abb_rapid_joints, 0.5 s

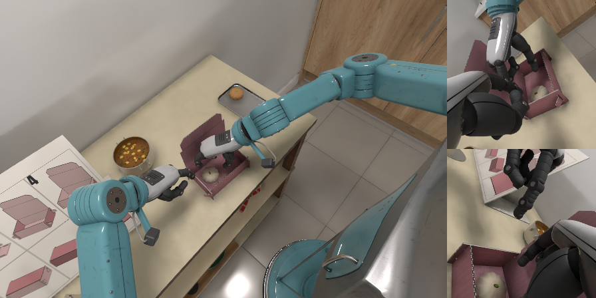R joints 68 21 -77 103 34 -57 38, 503 54 889, 14 13 -98, 69 70 19, 36, tips 15 10 125, 15 79 125, 6 44 67. L joints 56 43 -39 99 85 -81 -36, 496 189 936, 0 0 -100, -24 97 0, 0, tips 32 -78 94, 29 -110 121, 6 -41 64. Torso joints 285. Base. Camera 240 245 1511, 38 -34 -86, -74 -68 -5
T_ROB_R: MoveAbsJ [67.5,20.7,-76.9,102.7,34.1,-57.0,38.4], vmax, fine, tool0;
T_ROB_R: g_MoveTo 36.1;
T_ROB_R: Set_thumb [15.1,10.1,124.5];
T_ROB_R: Set_index [15.1,78.9,125.3];
T_ROB_R: Set_middle [6.3,43.5,66.7];
T_ROB_L: MoveAbsJ [56.4,43.1,-39.4,99.1,84.5,-81.4,-36.2], vmax, fine, tool0;
T_ROB_L: g_MoveTo 0.0;
T_ROB_L: Set_thumb [32.4,-78.4,94.2];
T_ROB_L: Set_index [28.7,-109.6,121.2];
T_ROB_L: Set_middle [5.9,-40.7,63.5];
Set_torso [284.6];
Set_base [0.0,0.0,0.0];

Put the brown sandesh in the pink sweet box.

T_ROB_R: MoveAbsJ [72.5,35.0,-75.4,113.5,50.3,-64.6,28.8], vmax, fine, tool0;
T_ROB_R: g_MoveTo 33.4;
T_ROB_R: Set_thumb [15.0,12.5,124.7];
T_ROB_R: Set_index [15.2,79.3,125.3];
T_ROB_R: Set_middle [6.3,43.4,73.5];
T_ROB_L: Set_thumb [32.3,-78.5,94.0];
T_ROB_L: Set_index [28.6,-109.3,121.4];
Set_base [-0.2,0.1,0.0];
